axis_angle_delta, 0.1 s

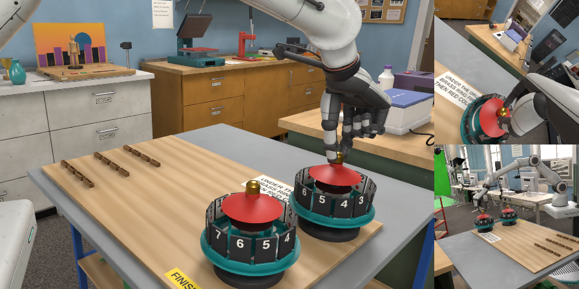R 809 80 196, -3 -3 -100, 91 42 -4, 14, tips 21 42 176, 22 90 179, 9 63 102, -14 59 91, -31 57 82. Base. Camera 335 -515 465, 29 89 -34, 95 -31 2

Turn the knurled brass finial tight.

position: 0.0 0.0 0.0; gripper: 1.3; thumb: -1.3 0.2 0.0; index: 1.2 -0.1 0.0; middle: 0.0 0.0 -0.1; ring: 0.0 0.0 -0.1; little: 0.0 0.0 0.0
base: 0.0 0.0 0.0
